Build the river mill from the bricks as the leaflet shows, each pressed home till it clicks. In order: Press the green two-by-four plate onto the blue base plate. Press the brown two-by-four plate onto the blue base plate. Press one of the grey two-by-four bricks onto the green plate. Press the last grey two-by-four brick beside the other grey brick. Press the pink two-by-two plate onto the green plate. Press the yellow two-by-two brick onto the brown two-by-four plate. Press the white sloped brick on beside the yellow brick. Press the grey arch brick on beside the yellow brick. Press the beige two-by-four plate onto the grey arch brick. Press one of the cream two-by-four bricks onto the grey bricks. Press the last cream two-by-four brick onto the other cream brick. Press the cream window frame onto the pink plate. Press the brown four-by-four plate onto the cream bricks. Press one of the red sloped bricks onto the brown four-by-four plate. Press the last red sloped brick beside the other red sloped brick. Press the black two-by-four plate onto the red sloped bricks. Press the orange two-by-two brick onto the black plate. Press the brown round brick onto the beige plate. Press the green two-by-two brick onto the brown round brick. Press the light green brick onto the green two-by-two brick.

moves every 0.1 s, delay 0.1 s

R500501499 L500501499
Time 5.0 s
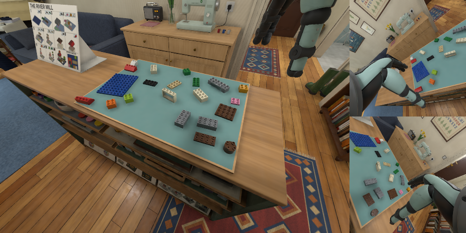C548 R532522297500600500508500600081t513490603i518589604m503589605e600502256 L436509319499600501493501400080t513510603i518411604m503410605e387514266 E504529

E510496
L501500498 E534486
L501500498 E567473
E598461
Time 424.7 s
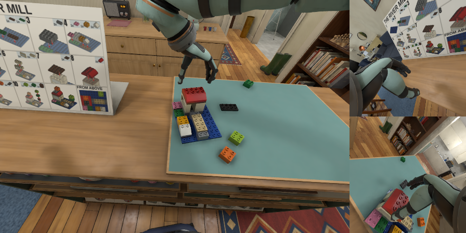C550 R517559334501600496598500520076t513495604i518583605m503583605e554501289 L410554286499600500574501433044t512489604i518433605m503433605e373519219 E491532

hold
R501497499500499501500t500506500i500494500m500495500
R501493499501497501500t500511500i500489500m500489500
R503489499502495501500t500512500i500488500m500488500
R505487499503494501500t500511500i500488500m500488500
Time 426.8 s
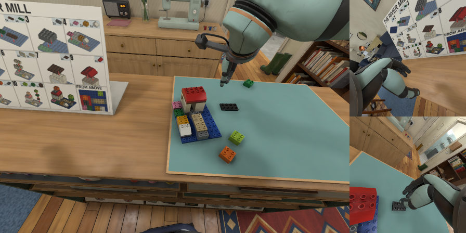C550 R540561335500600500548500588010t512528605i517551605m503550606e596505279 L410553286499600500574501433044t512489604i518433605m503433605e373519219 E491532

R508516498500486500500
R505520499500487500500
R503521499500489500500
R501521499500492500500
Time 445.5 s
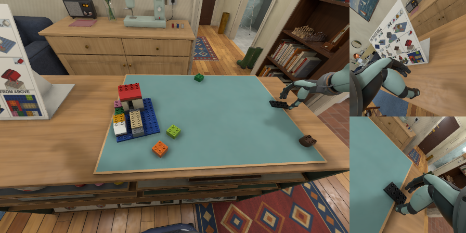C550 R611584340499600499507501600045t512511605i518568606m503568605e629530246 L410553286499600500574501433044t512489604i518433605m503433605e373519219 E491532

R499500499
R499499499
hold
hold
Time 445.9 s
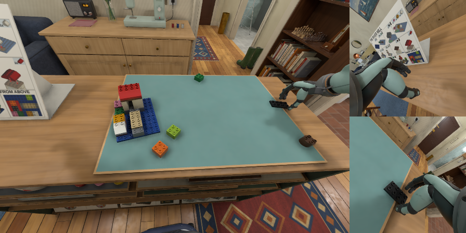C550 R611585340499600499507501600045t512511605i518568606m503568605e629530246 L410553286499600500574501433044t512489604i518433605m503433605e373519219 E491532

R500500499
R500502499
R500503499
R500503499
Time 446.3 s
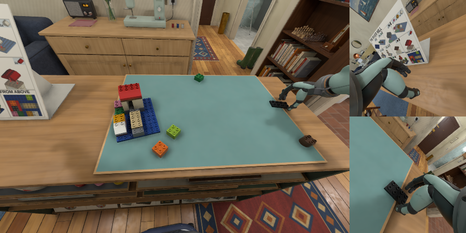C550 R611586340499600499507501600045t512511605i518568606m503568605e629530246 L410553286499600500574501433044t512489604i518433605m503433605e373519219 E491532

R501503499
R501502499
R500501499
R499500499
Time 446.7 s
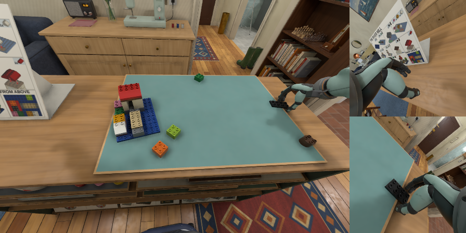C550 R612588340499600499507501600045t512511605i518568606m503568605e629530246 L410553286499600500574501433044t512489604i518433605m503433605e373519219 E491532

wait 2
Rt500504500i500497500m500498500
Rt500510500i500492500m500492500
R500499499t500513500i500488500m500488500
Rt500511500i500489500m500488501
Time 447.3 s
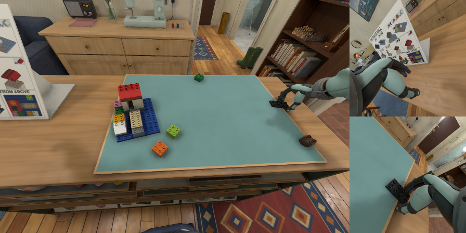C550 R612588340499600499507501600040t513514605i518565606m503566605e629530246 L410553286499600500574501433044t512489604i518433605m503433605e373519219 E491532

Rt500503499i500497499m500499500
Rt501507498i500496499
Rt501509497m500501498
Rt501510498i500494499m500497499
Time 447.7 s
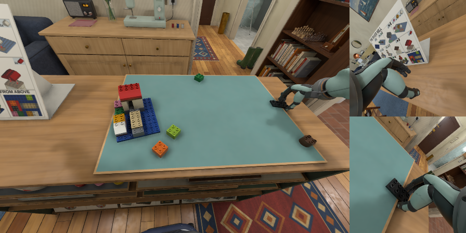C550 R612588340499600499507501600029t512519605i518560605m503560606e629530246 L410553286499600500574501433044t512489604i518433605m503433605e373519219 E491532

hold
Ri500492498
hold
hold
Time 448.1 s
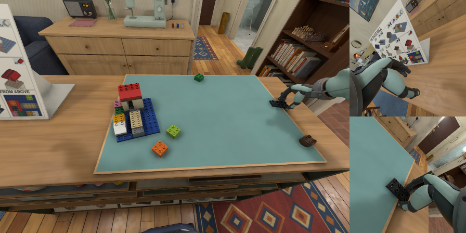C550 R612588340499600499507501600028t513520604i518560606m503560605e629530246 L410553286499600500574501433044t512489604i518433605m503433605e373519219 E491532

R499497499
R498495499
R496492499
R495489499
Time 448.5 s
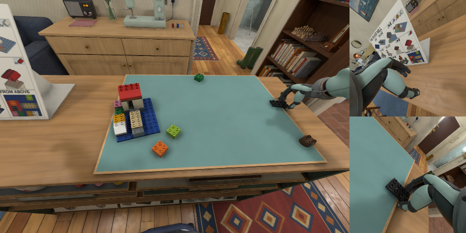C550 R611588340499600499507501600028t513519605i518559605m503560605e629530246 L410553286499600500574501433044t512489604i518433605m503433605e373519219 E491532

R495489498
R496490498
R497492499
R498494499
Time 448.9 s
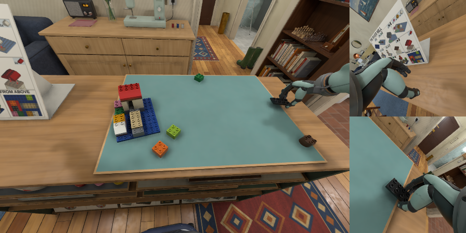C550 R610584340499600499507501600028t513519605i518559605m503560605e629530246 L410553286499600500574501433044t512489604i518433605m503433605e373519219 E491532

Ri499494499
hold
hold
R497497499
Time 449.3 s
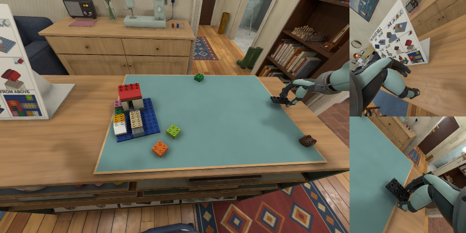C550 R609583340499600499507501600028t513520605i518559605m503560605e629530246 L410553286499600500574501433044t512489604i518433605m503433605e373519219 E491532

R494494498
R490492498
R486490498500499500500
R481488497
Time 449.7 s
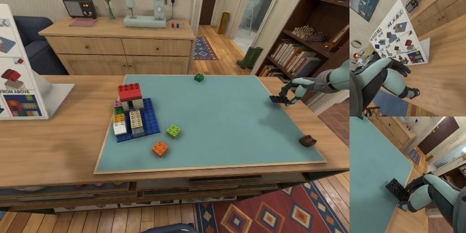C550 R607581340500600500507501600028t513520605i518559605m503560605e628530246 L410553286499600500574501433044t512489604i518433605m503433605e373519219 E491532

R477486496
R472485496
R467484497500498500500
R465485497500497500500
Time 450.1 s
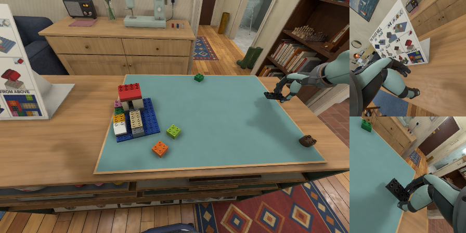C550 R597576339500600499507501600028t513520605i518559605m503560605e628529248 L410553286499600500574501433044t512489604i518433605m503433605e373519219 E491532

R464487496500497500500
R463487496500497500500
R463487497500497501500
R462488498500497501500
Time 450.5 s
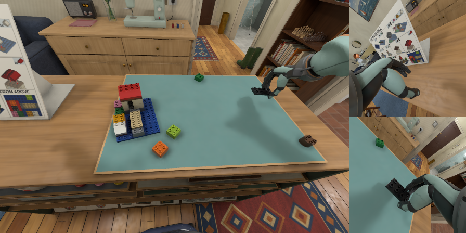C550 R581571337500600499502501600028t513520605i518559605m503560605e625526254 L410553286499600500574501433044t512489604i518433605m503433605e373519219 E491532

R462488498500497500500e486488521
R463488496500497500500
R463487496500497500500
R464488496500497501500
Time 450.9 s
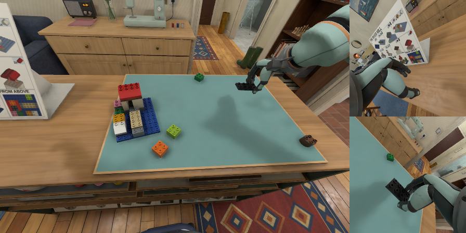C550 R565566337500600499498501600028t513520605i518559605m503560605e620522262 L410553286499600500574501433044t512489604i518433605m503433605e373519219 E491532

R465490497500497501500
R463492497500496500500
R462494497500496500500
R462494497500495501500
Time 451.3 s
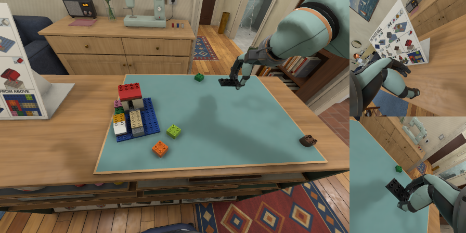C550 R548562336500600499493501600028t513520605i518559605m503560605e613517271 L410553286499600500574501433044t512489604i518433605m503433605e373519219 E491532

R462494497500495501500
R462494496501495500500e474490518
R462494496501496500500
R462494497500496501500
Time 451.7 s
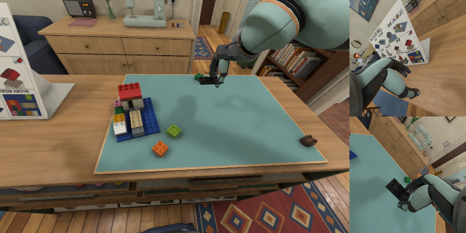C550 R531560334500600499486501599028t513520605i518559605m503560605e602513279 L410553286499600500574501433044t512489604i518433605m503433605e373519219 E491532

R462495498500495501500
R463495497500495501500
R463496496501496500500
R463497497501497500500
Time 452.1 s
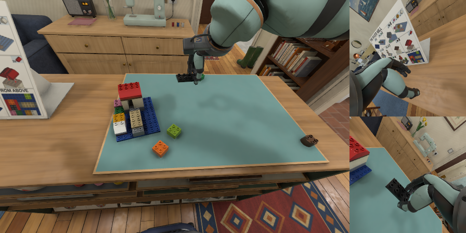C550 R514558333500600499479501598028t513520605i518559605m503560605e590509286 L410553286499600500574501433044t512489604i518433605m503433605e373519219 E491532

R464498497501497500500
R464498497502497499500
R464497498502497499500
R465497498502498500500
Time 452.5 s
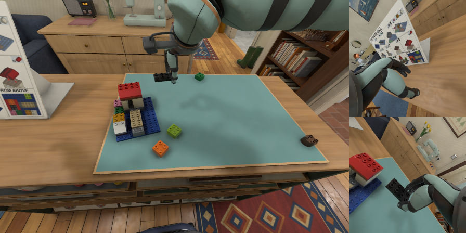C550 R498557333502600500475500597028t513520605i518559605m503560605e576507291 L410553286499600500574501433044t512489604i518433605m503433605e373519219 E491532

R467498498502498500500
R470499498502498500500
R473500498
R476501497501499500500
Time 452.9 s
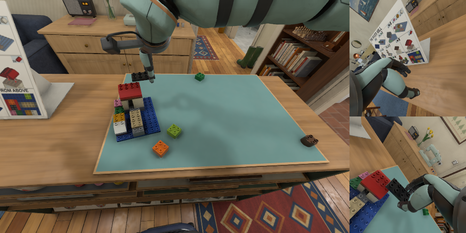C550 R483557332503600503472498596028t513520605i518559605m503560605e562507293 L410553286499600500574501433044t512489604i518433605m503433605e374519219 E491532

R480503497
R487506498
R493508499
R497508499
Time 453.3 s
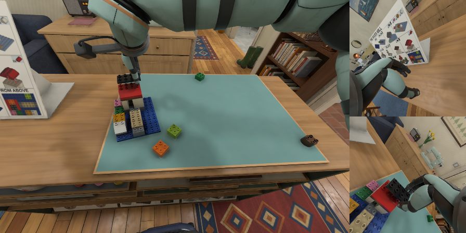C550 R474559332503600503471498596028t513520605i518559605m503560605e553508294 L410553286499600500574501433044t512489604i518433605m503433605e374519219 E491532

R500506498
R501503498
Rt500509499m501497499
hold
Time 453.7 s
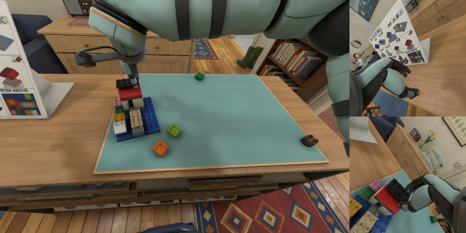C550 R472562332503600503471498596028t513520605i518559605m503560605e552509294 L410553286499600500574501433044t512489604i518433605m503433605e374519219 E491532

hold
hold
R502499499
R503499499
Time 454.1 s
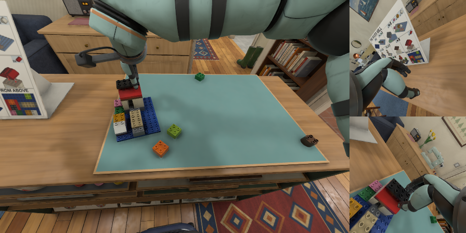C550 R472562332503600503471498596028t512519605i518559605m504560605e552509294 L410553286499600500574501433044t512489604i518433605m503433605e374519219 E491532

hold
R502498499
hold
hold
R501499499500501499500
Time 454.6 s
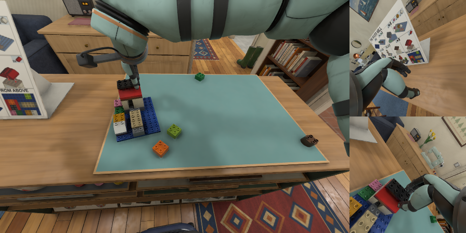C550 R473562332503600503471498596028t512519605i518559605m504560605e552509294 L410553286499600500574501433044t512489604i518433605m503433605e374519219 E491532

R501500500
hold
R501500499499500500500
hold
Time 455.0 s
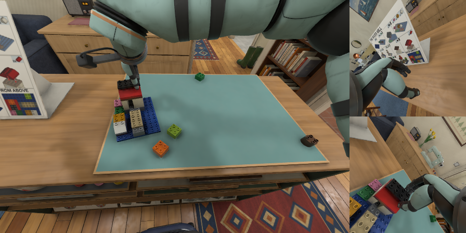C550 R473563332504600503472498596028t512519605i518559605m504560605e552509294 L410553286499600500574501433044t512489604i518433605m503433605e374519219 E491532

R501499499
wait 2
R500498499501500499500
R500498498501500498500t502509498
R500498498501500498500
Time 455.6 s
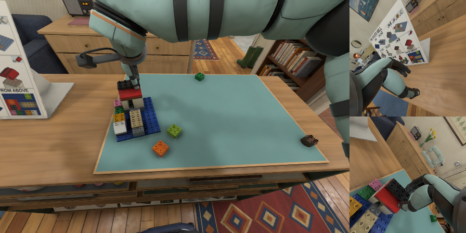C550 R473563332505600503472499596028t512519605i518559605m504560605e551509294 L410553286499600500574501433044t512489604i518433605m503433605e373519219 E491532

R501498499500500498500
R501499499
R501499499501500499500
hold
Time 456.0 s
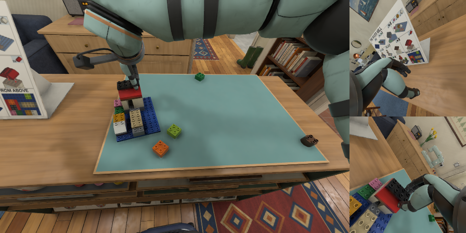C550 R473563332508600503472499596028t513520605i518559605m504560605e550509294 L410553286499600500574501433044t512489604i518433605m503433605e374519219 E491532

hold
hold
Rt500505499i500497499m500498499
R501497499t500499500i500499500m500499500
R501496499i500501500m500501500
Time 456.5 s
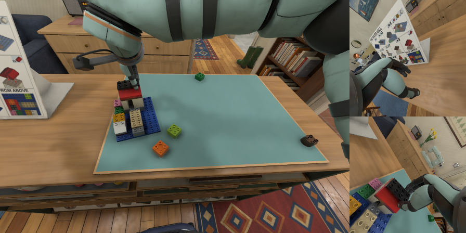C550 R473563332508600504472499596028t513519605i518559605m504560605e549509294 L410553286499600500574501433044t512489604i518433605m503433605e374519219 E491532

R502495499t500499500i500502500m500502500
R502493499t500498500i500503500m500503500
R501492499t500497500i500503500m500504500
R501491499t500491500i500508500m500508500
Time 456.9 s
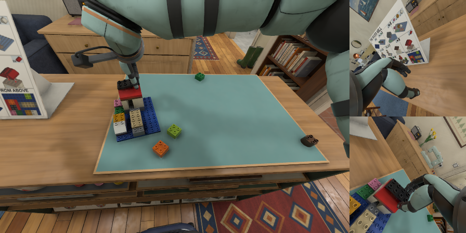C550 R473562332508600504472499596032t513517605i518561605m504562605e550508293 L410553286499600500574501433044t512489604i518433605m503433605e374519219 E491532

R501491499t500493500i500506500m500506500
hold
R501497499
hold
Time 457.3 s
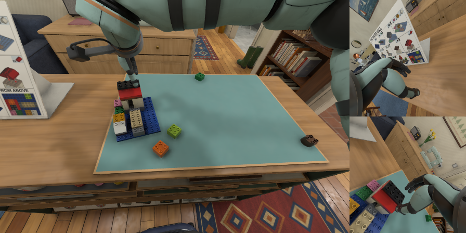C550 R473559332508600504472499596045t512510605i518568606m504568605e550507293 L410553286499600500574501433044t512489604i518433605m503433605e374519219 E491532

hold
R500498498499500501500t500503499i500497500m500497500
R498499498499499502500t500505499i500495500m500495500
R497499499499499502500
R497499498499499502500t500505500i500494500m500495500
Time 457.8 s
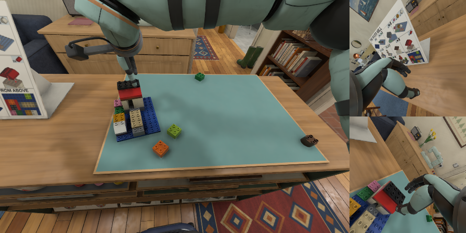C550 R472559331507600503471499596042t513512604i518566606m504566605e550507293 L410553286499600500574501433044t512489604i518433605m503433605e374519219 E491532

R497499498499499502500t500504500i500494500m500495500
R498499498499499502500i500494500m500495500
R497499498499499503500t500504500i500494500m500495500
R497499498499499503500i500494500m500495500
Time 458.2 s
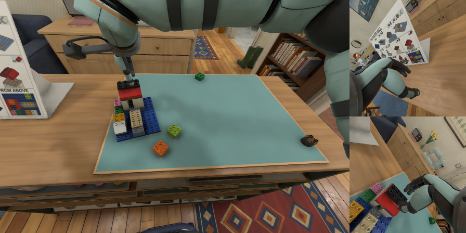C550 R470559331504600501470500595031t513517604i518559606m504560605e549508293 L410553286499600500574501433044t512489604i518433605m503433605e374519219 E491532

R497499498499498502500t500504500i500494500m500495500
R497498498499498502500t500504500i500494500m500495500
Rt500504500i500494500m500495500
R500498499t500504500i500495500m500495500
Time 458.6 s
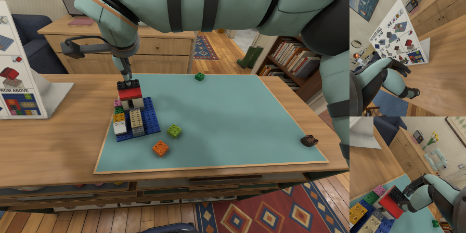C550 R468559330501600500468501595020t513521604i518552606m504555605e549509294 L410553286499600500574501433044t512489604i518433605m503433605e374519219 E491532

Rt500504500m499495500
Rt500504500m499496500
Rt500504500m500497500
R501499499t500505500
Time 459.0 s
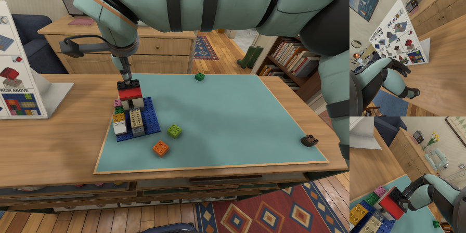C550 R468559330500600500467501595011t513525604i518547606m503549605e549509294 L410553286499600500574501433044t512489604i518433605m503433605e374519219 E491532

Rt500505500
hold
hold
Rt499500500i500501500m500501500
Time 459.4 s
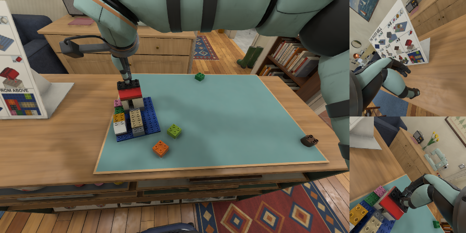C550 R468559330500600500467501595005t513530604i518547606m504547605e549510294 L410553286499600500574501433044t512489604i518433605m503433605e374519219 E491532

R501499498i500502500m500502500
Rt500499500
Rt500499500
R501499499
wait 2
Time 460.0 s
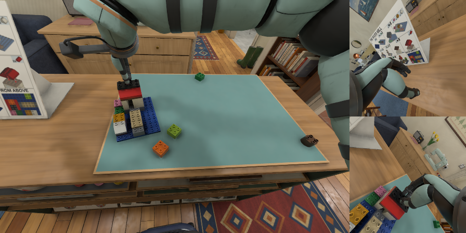C550 R468559330500600500467501595007t513530604i518549606m504549605e549510294 L410553286499600500574501433044t512489604i518433605m503433605e374519219 E491532

hold
R501499498
R501500498
R501501499
R502503499
R502504499
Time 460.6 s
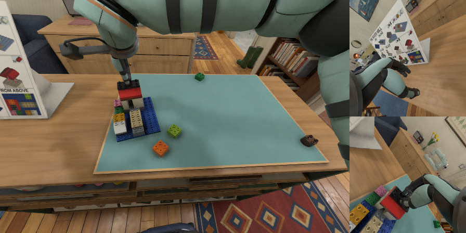C550 R467560330500600500467500595007t513529604i518549606m504549605e549510294 L410553286499600500574501433044t512489604i518433605m503433605e374519219 E491532

R502505500i500500499
R502506500499500500500
R502507499
R502507499
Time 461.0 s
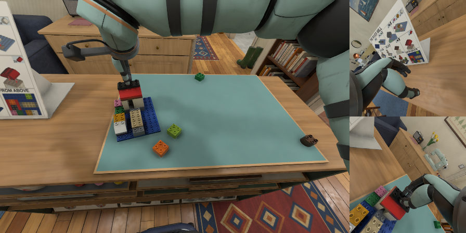C550 R467561331500600500468500595007t512529604i518549605m504549605e549510295 L410553286499600500574501433044t512489604i518433605m503433605e374519219 E491532

R502507499i500499500
Rt501501500i500501500m500502501
R502508499t501505499i500499500m500500501
Rt501509497i500497499m500499500
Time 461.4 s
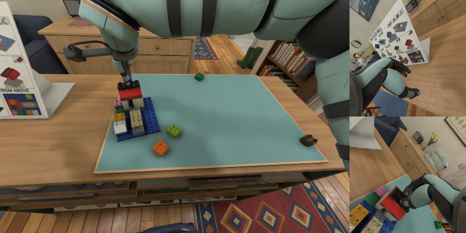C550 R467561331499600500467500595007t512529604i518549604m504548604e549511295 L410553286499600500574501433044t512489604i518433605m503433605e373519220 E491532

hold
hold
R502507498500500500500
R502507498501500500500t501508497
R502507498502500500500t501509497i499496499m500499500
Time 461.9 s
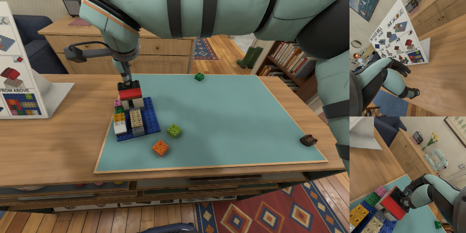C550 R467561331499600501467499595005t513531604i518549604m504548604e550511295 L410553286499600500574501433044t512489604i518433605m503433605e373519220 E491532

R502508499502500500500
R502508499502500500500t501509497
R503509499502500500500
R503509500502500500500
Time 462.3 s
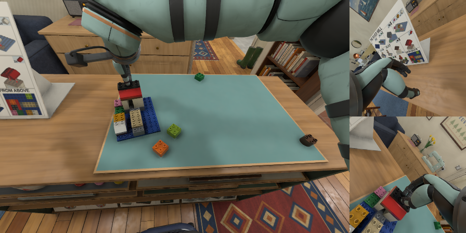C550 R467561331497600505467494594004t512532603i517549604m504547604e550510296 L410553286499600500574501433044t512489604i518433605m503433605e373519220 E491532

R502509500502500500500
R502509500502500500500
R502510501
hold
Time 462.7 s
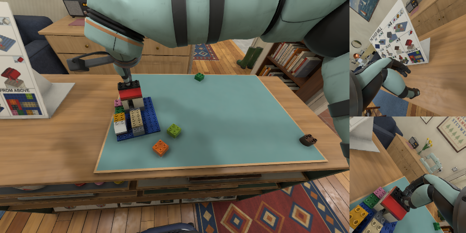C550 R467561331496599510467489594002t512533603i517549604m504547604e551510296 L410553286499600500574501433044t512489604i518433605m503433605e373519220 E491532

Rt501506498i500497499
hold
hold
R502509501
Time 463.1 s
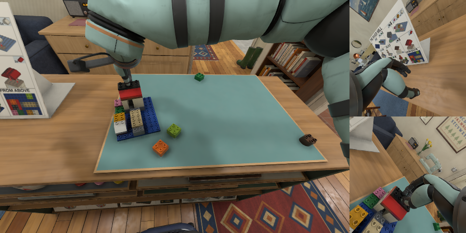C550 R467562331496599510467489594002t512533603i517549604m504547604e551510296 L410553286499600500574501433044t512489604i518433605m503433605e373519220 E491532

R503509500t501508497i500496499
hold
R502509499
hold
